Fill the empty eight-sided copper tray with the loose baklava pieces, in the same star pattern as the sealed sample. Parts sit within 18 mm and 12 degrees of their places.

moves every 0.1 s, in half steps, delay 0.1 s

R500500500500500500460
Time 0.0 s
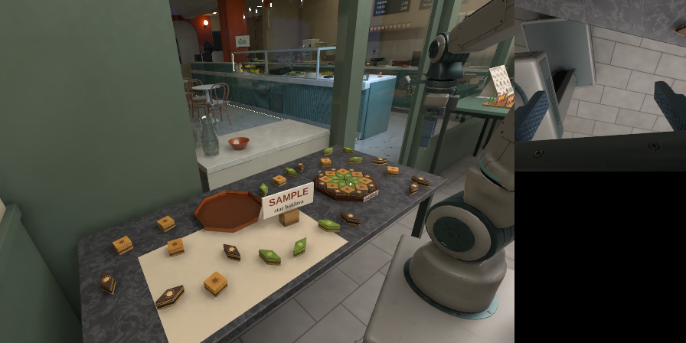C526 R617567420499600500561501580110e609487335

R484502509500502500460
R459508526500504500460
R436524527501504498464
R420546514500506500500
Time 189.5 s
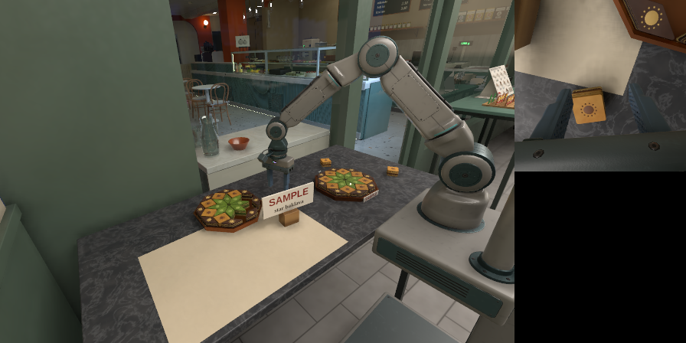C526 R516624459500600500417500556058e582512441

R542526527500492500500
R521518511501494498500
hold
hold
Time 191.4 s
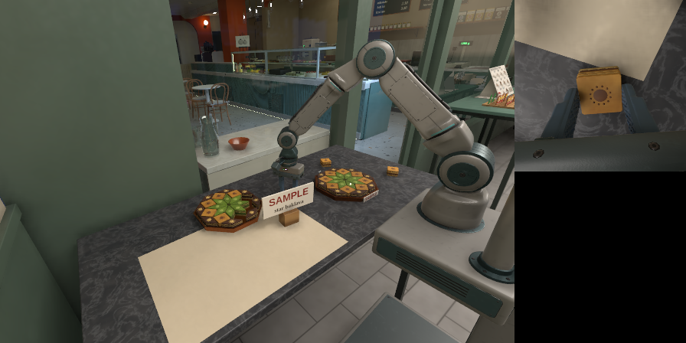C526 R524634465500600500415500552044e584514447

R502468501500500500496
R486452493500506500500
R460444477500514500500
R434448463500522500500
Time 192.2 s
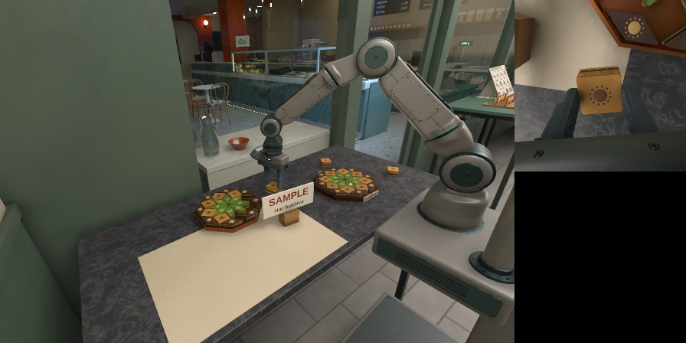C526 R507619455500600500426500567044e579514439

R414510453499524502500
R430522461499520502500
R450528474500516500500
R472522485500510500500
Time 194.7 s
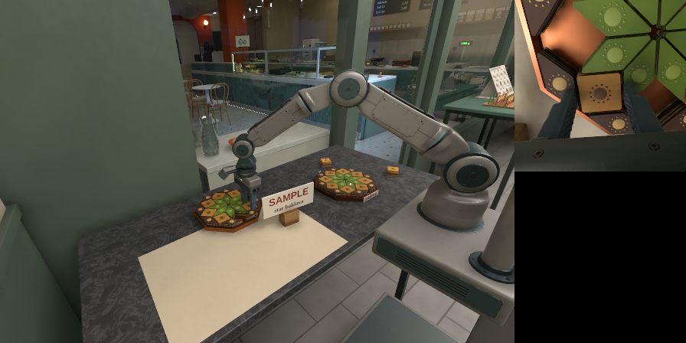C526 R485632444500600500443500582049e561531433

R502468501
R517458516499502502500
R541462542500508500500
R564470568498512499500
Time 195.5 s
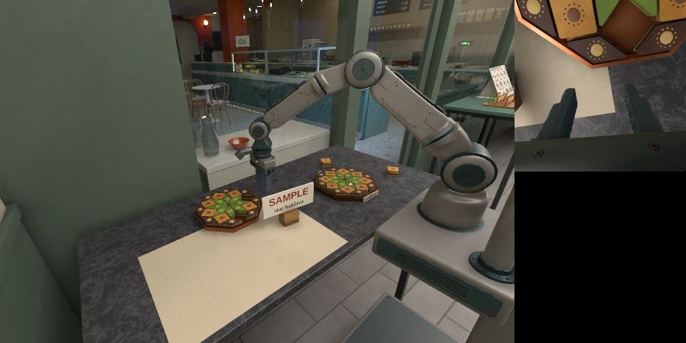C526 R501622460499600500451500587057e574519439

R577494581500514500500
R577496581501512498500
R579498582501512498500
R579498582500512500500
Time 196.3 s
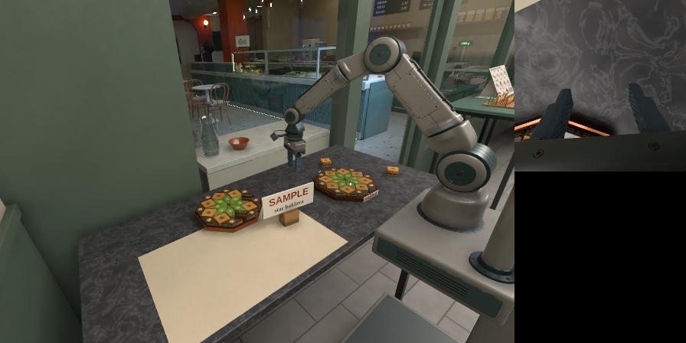C526 R532620492499600500468500595058e593511452

R578506579501514498500
R578508579501514498500
R578508579500512500500
R579510582500512500500
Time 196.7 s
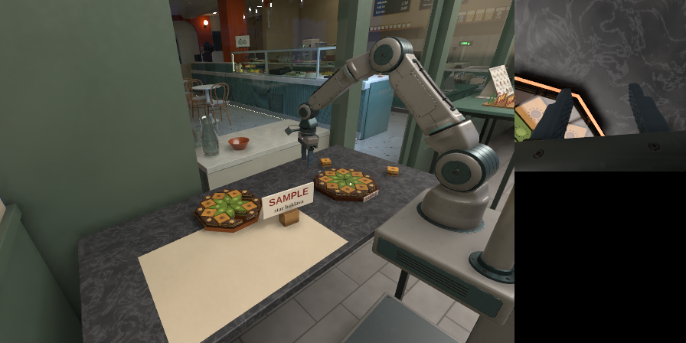C526 R551621512500600500478500598058e600512459

R577512581500514500500
R574518578500514500500
R572520574500512500500
R563522565500510500500e516526533
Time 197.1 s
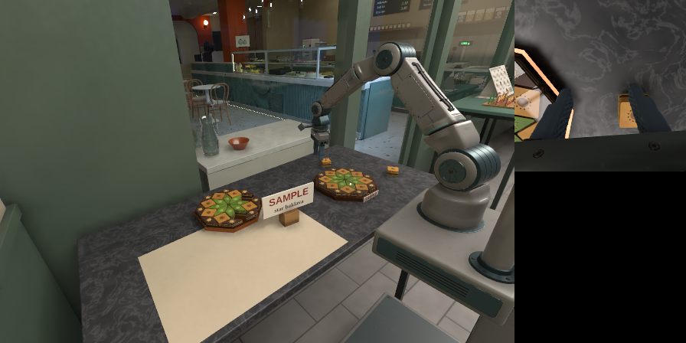C526 R568624529500600500488500599058e607516468

R546520549500508500500
R527514530
R512508511
hold
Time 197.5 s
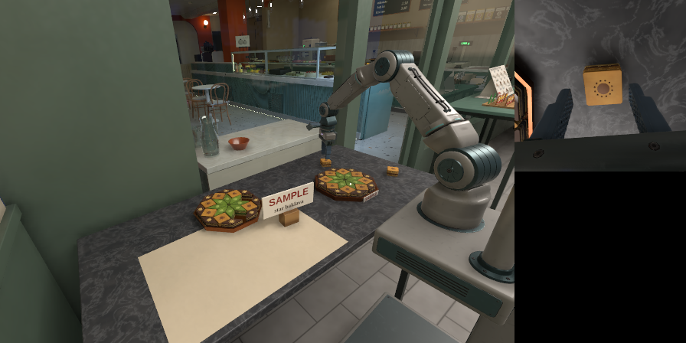C526 R578628540500600499494501600058e610521474

hold
hold
R502500501500502500500
R500502500
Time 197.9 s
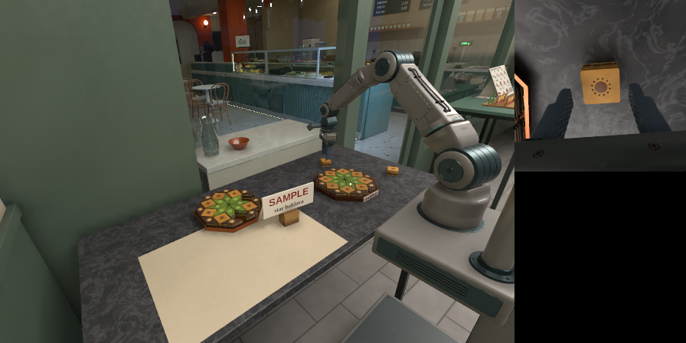C526 R578629540500600500493500600058e610521474

R500514500
R502526501500502500500
R502526501
R500520500
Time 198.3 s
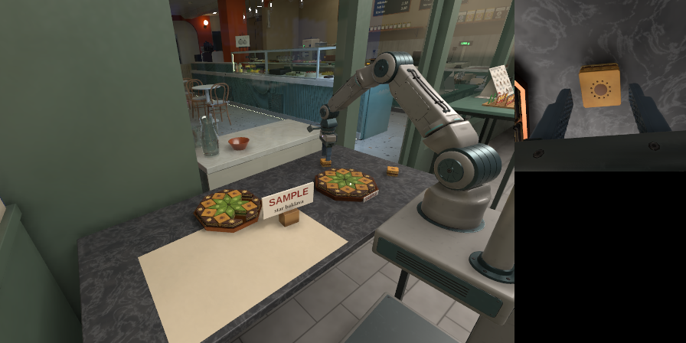C526 R579631540500600500495500600058e610523475

R500510500
hold
hold
R500500500500500500483
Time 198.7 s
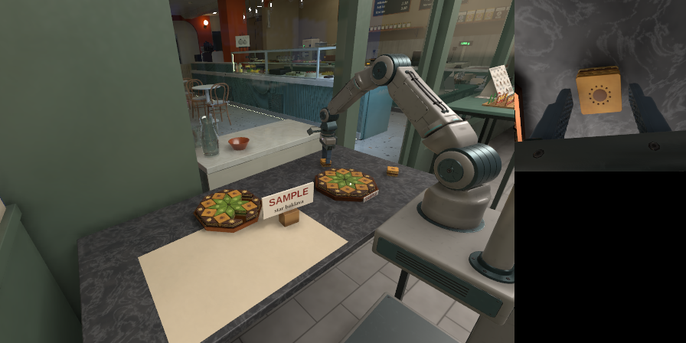C526 R579634540500600500495500600058e610524476

hold
hold
hold
R500488500500500500496
R500468500
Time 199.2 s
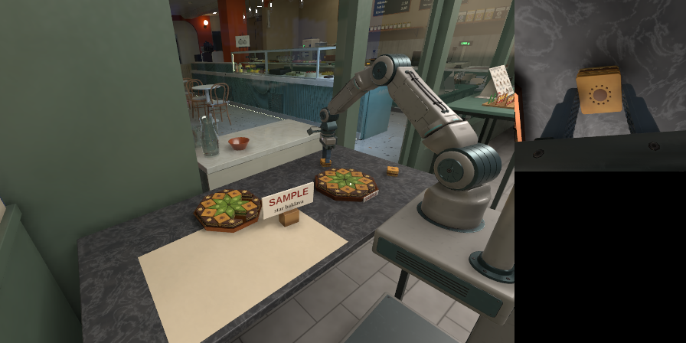C526 R579634540500600500495500600044e610524476

R484456487500502500500
R458458464500504500500
R433468442501504498500
R422474434501504498500
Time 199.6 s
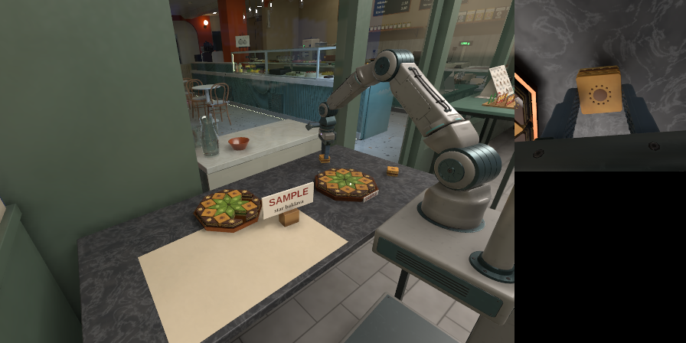C526 R575627537500600500497500600044e609520472

R420478433500506500500
R422482434499506502500
R420484433499506502500
R419488430498506499500
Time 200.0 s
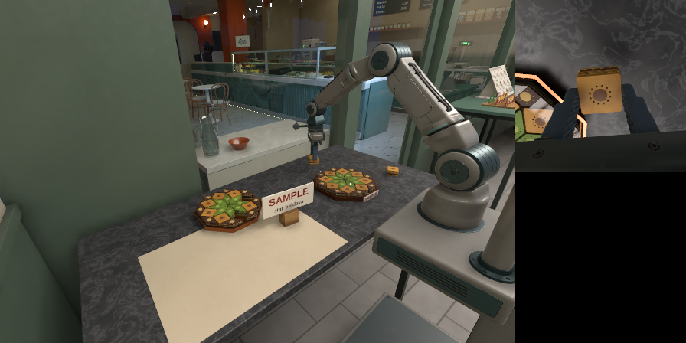C526 R558622523500600500501500600044e601515463

R418490432
R418490432500504500500
R418490432499506502500
R419492430499506502500
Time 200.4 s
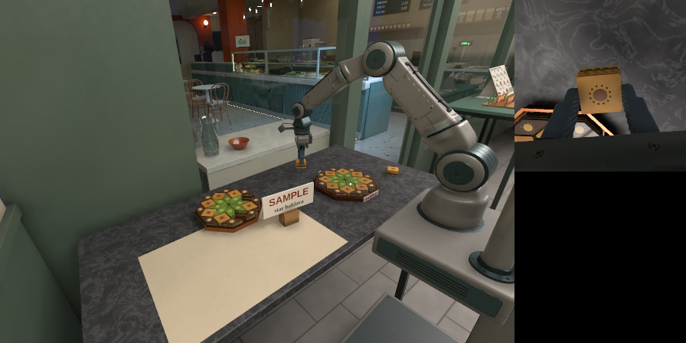C526 R540620508500600500504500600044e593514456

R421496431500506500500
R418496432500506500500
R418498432500506500500
R421500431500506500500
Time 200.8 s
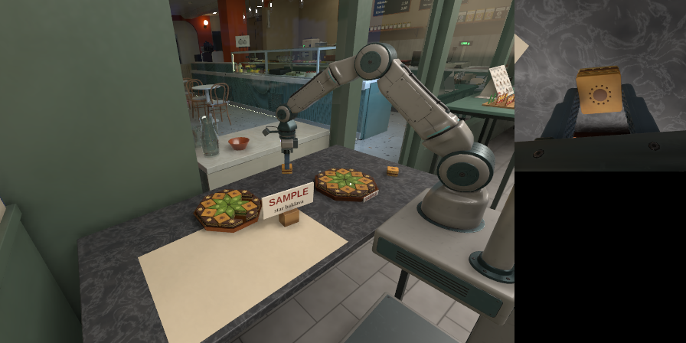C526 R523618494500600500509500600044e584515449

R421500431
R419502430500504500500
R418506432499506502500
R418508432499506502500
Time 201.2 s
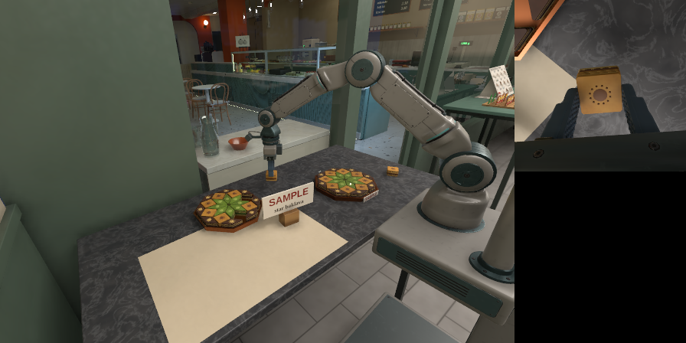C526 R506618479500600500513500599044e575520443

R422510434500506500500
R427514437500506500500
R438518447
R452518461499502502500
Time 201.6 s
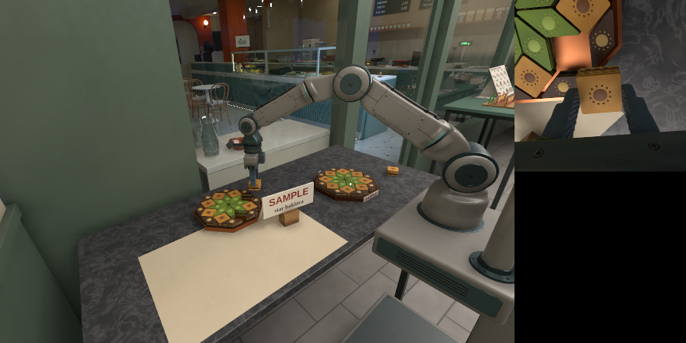C526 R489621465500600500517500598044e564528436

R472514476
R489506490500502500500
hold
hold
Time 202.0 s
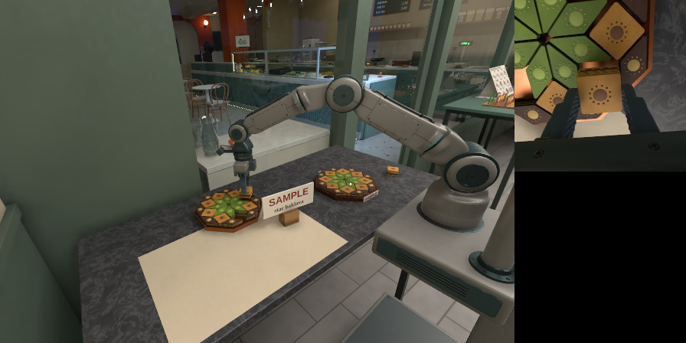C526 R482624459500600499519501598044e560534434

hold
hold
R500502500
R500508500
R500514500
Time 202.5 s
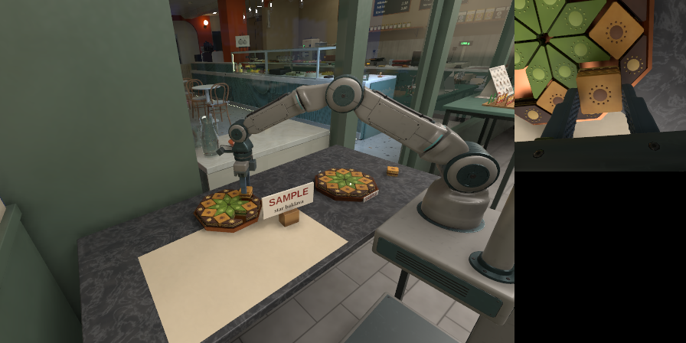C526 R482624459500600500519500598044e560534434

R502518501
R502524501
R500528500
R500524500
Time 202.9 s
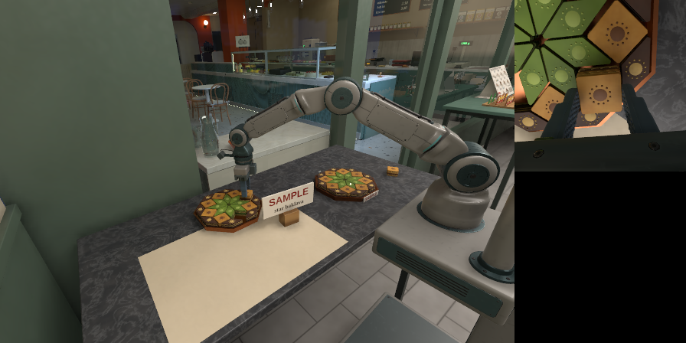C526 R482629459500600499519500598044e559535434

R500516500502498501500
R502508501
R501504498500500500500
R500500500
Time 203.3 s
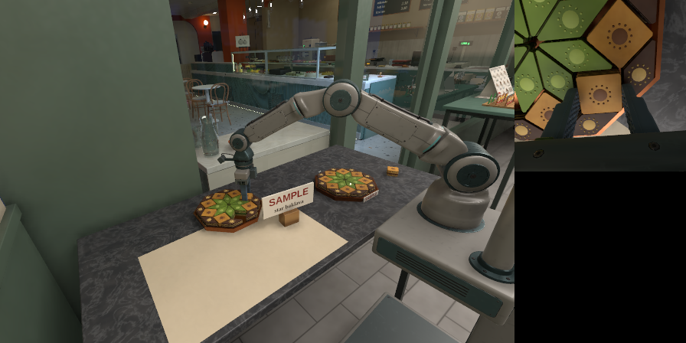C526 R482632459500600500518500598044e558537434

hold
R500498500500500500514
R500500500500500500505
R500496500
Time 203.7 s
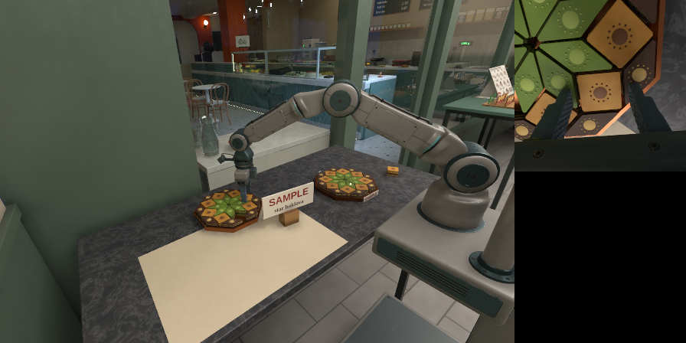C526 R482632459500600500518500598056e558537434

R502480501
R508462502
R539460512500502500500
R576468522500504500500
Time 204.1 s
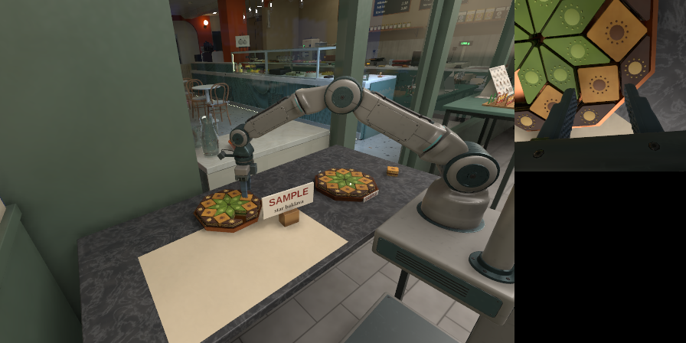C526 R483627459500600500518500598049e559535434

R600476530500504500500
R608480532500504500509
R608486532500504500500
R608490532500504500500
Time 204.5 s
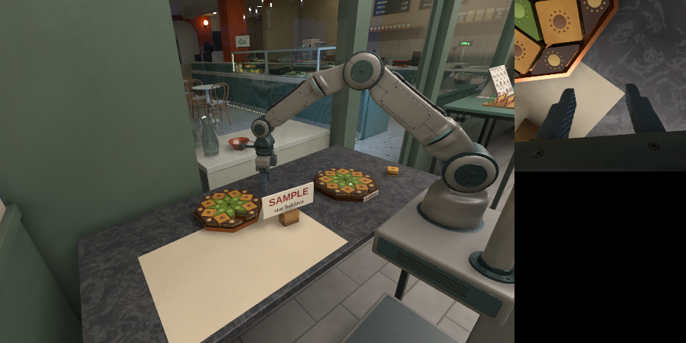C526 R504622465499600500522500598058e572519436

R608492532499504497500
R608492532499504497500
R608494532500504500500
R609496533500504500500e556464498
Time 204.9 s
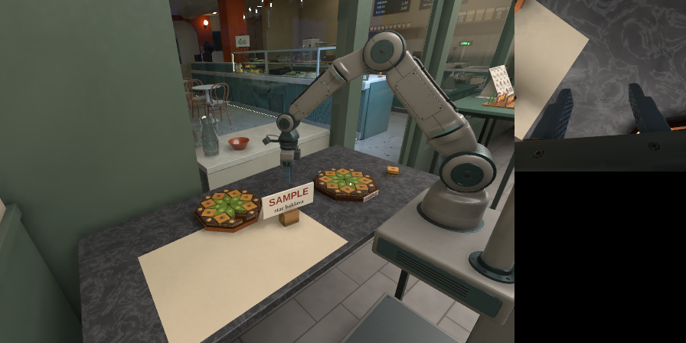C526 R527620472500600500525500597058e585508437

R609498533501504498500
R608498532499504497500
R609498533498504499500
R609500533500504500500
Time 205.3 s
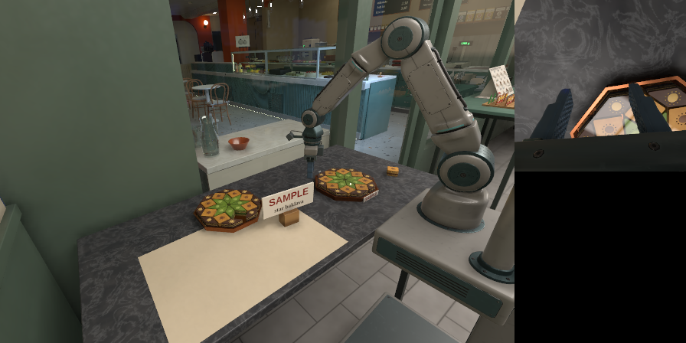C526 R551620479500600500527500596058e597501437

R608500532500504500500
R608500532501504498500
R609502533501504498500
R609504533500504500500
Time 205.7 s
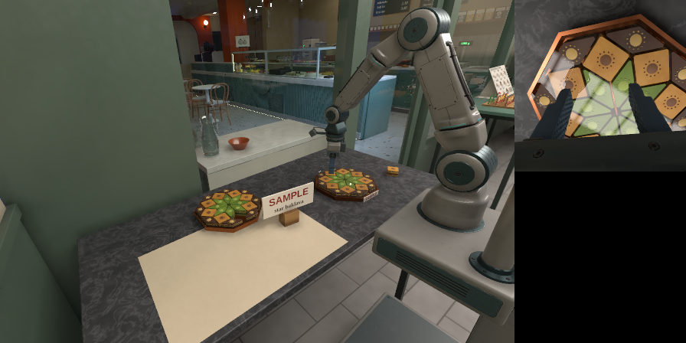C526 R574620486500600500530500595058e609497438

R608504532498506499500
R607504534
R607506534501504498500
R609506533501504498500
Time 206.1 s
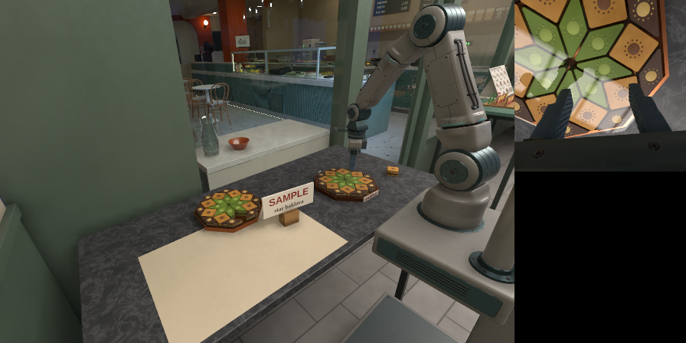C526 R597621493500600500533500594058e618495440

R610508531500504500500
R609510533500504500500
R609512533501506498500
R608512532
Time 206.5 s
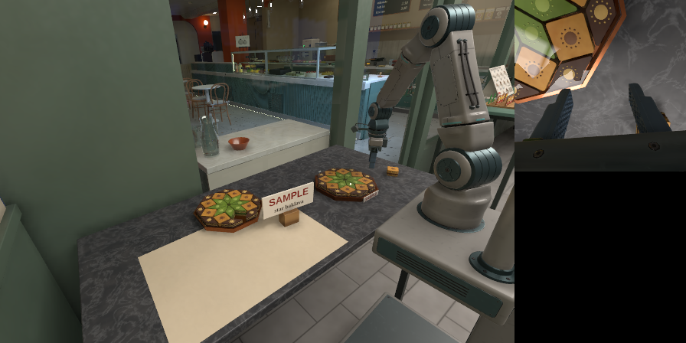C526 R620623499500600500536500593058e627495444

R602516529500504500500
R596520528500504500500
R578520523
R554516517501502498500
